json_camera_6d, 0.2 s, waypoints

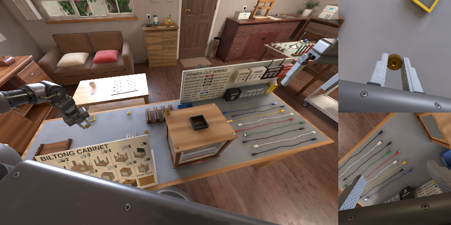R 449 -95 369, 0 64 77, -98 -16 13, 110. L -533 84 725, -1 63 77, 72 -53 44, 24. Base. Head 12 50. Camera 1454, 0 -64 -77
{"right": {"position": [0.449, -0.095, 0.369], "rotation": [-0.206, 0.750, -0.629, -0.979, -0.158, 0.132], "gripper": 0.110}, "left": {"position": [-0.533, 0.084, 0.725], "rotation": [-0.691, -0.563, 0.454, 0.723, -0.531, 0.442], "gripper": 0.024}, "base": [0.000, 0.000, 0.000], "head": [0.207, 0.874]}

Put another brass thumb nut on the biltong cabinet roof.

{"right": {"position": [0.450, -0.095, 0.369], "rotation": [-0.206, 0.750, -0.628, -0.979, -0.158, 0.132], "gripper": 0.110}, "left": {"position": [-0.434, 0.070, 0.667], "rotation": [-0.795, -0.468, 0.385, 0.606, -0.609, 0.512], "gripper": 0.013}, "base": [-0.001, 0.000, -0.001], "head": [0.206, 0.874]}
